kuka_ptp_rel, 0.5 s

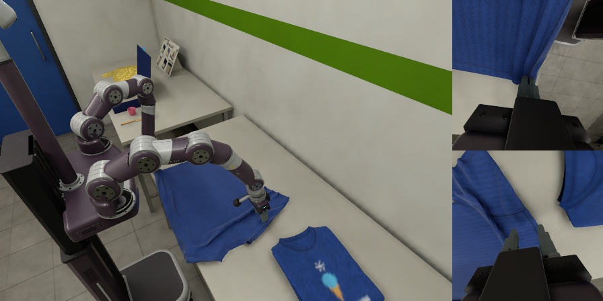R joints 17 62 19 62 0 26 -12, 569 -342 98, 17 -5 -99, -9 -100 3, 42. L joints 20 55 32 108 0 -13 -110, 287 270 27, -5 -2 -100, -100 0 5, 2. Torso joints 832. Base. Camera 112 -907 1034, 37 69 -63, 86 -51 -5

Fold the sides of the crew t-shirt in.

R: PTP_REL {A1 -0.29, A2 8.77, A3 -1.82, A4 -6.78, A5 -0.55, A6 0.85, A7 3.38}
R: GRIP(51.7)
L: GRIP(0.0)
